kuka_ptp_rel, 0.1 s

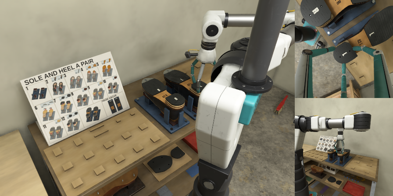R joints 85 113 -86 138 -91 87 -73, 223 -403 157, 2 -2 -100, 12 -99 2, 69, tips 0 -40 199, 36 21 199, -36 21 199. Torso joints 365. Base. Camera -67 510 823, 42 -66 -62, -84 -54 0

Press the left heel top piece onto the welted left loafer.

PTP_REL {A1 -0.08, A2 -0.08, A3 -0.38, A4 -0.20, A5 -0.32, A6 -0.33, A7 -0.10}
GRIP(54.5)
